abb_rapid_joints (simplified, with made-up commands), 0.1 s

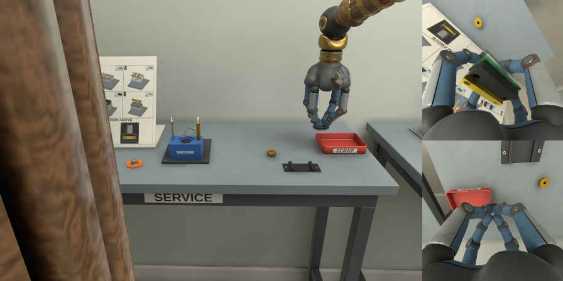R joints 71 95 -116 84 98 -65 -25, 643 -626 93, -1 1 -100, 82 57 0, 8, tips 0 -13 176, 14 0 177, -1 14 178, -13 0 176. L joints 34 93 -103 94 92 -76 52, 720 131 165, 0 0 -100, -99 14 0, 37, tips 0 32 176, 51 1 178, 0 -25 173, -52 1 177. Torso joints 410. Base. Camera -231 -221 465, 90 -7 -43, -9 -100 -2
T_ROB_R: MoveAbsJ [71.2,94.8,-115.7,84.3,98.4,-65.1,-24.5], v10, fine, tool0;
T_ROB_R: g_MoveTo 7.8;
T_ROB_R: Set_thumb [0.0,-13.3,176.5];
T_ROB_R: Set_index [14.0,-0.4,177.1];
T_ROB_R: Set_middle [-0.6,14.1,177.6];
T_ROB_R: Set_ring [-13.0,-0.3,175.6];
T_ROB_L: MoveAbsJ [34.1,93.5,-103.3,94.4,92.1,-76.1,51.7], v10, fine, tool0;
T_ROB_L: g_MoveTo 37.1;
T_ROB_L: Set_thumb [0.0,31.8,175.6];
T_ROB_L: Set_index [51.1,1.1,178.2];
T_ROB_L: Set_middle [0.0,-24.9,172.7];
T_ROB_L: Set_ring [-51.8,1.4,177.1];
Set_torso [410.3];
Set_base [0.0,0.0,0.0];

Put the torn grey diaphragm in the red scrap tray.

T_ROB_R: MoveAbsJ [71.9,92.8,-115.2,78.4,98.3,-65.7,-30.2], v300, fine, tool0;
T_ROB_R: g_MoveTo 0.0;
T_ROB_R: Set_thumb [0.0,1.2,167.0];
T_ROB_R: Set_index [-10.8,1.5,159.3];
T_ROB_R: Set_middle [1.4,-12.9,158.6];
T_ROB_R: Set_ring [7.0,0.6,162.6];
T_ROB_L: MoveAbsJ [34.2,93.5,-103.2,94.4,92.2,-76.1,51.7], v10, fine, tool0;
T_ROB_L: g_MoveTo 21.8;
T_ROB_L: Set_thumb [0.0,24.7,172.1];
T_ROB_L: Set_index [20.0,4.8,165.2];
T_ROB_L: Set_middle [-0.9,-23.8,172.6];
T_ROB_L: Set_ring [-22.9,6.5,165.3];
